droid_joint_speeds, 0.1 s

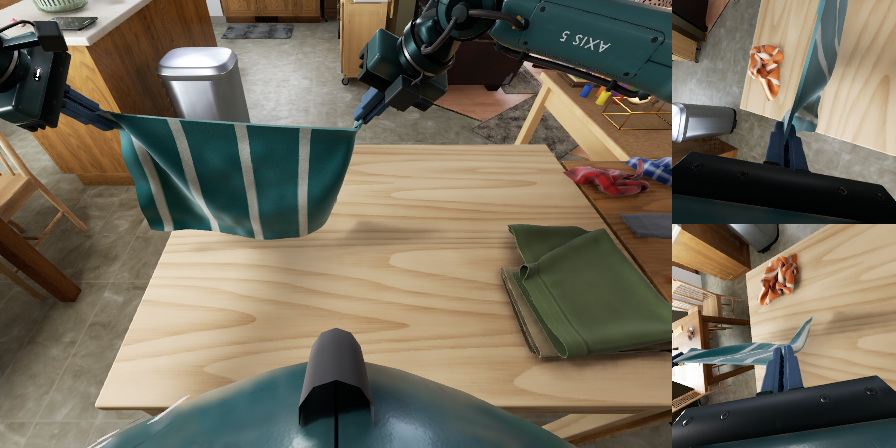R joints 96 33 -87 90 -89 60 57, 574 -44 1162, 37 47 -81, 11 -88 -46, 3. L joints 90 67 -80 87 95 -67 -75, 572 369 1151, 47 -27 -84, -87 -1 -49, 3. Torso joints 494. Base. Head 0 48. Camera 109 0 1420, 67 0 -74, 0 -100 0

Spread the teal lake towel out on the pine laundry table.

[-0.02, 0.00, -0.01, 0.00, -0.02, -0.02, 0.00, 1.00, 0.00, -0.02, 0.01, -0.04, 0.01, -0.01, -0.03, 1.00, 0.000, 0.000, 0.000, 0.00, 0.00, 0.00]
